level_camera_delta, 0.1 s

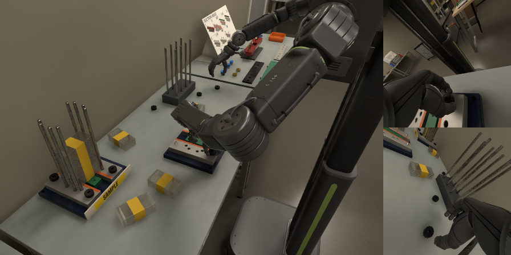R 144 603 1247, 0 100 0, -97 0 -25, 45, tips 13 11 105, 17 69 105, 3 69 105, -11 69 102, -23 71 91. L 79 634 679, 0 100 0, -97 0 -23, 19, tips 12 -23 104, 19 -53 104, 5 -57 104, -8 -36 47, -18 -35 43. Base. Camera 691, 0 61 79, 100 -1 0

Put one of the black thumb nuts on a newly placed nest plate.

R500500500500500500501t500500500i500500500m500500500r500501500l500500500 L499500500500525500485t498484495i500502500m500513495r500500499l501501501 B500500500
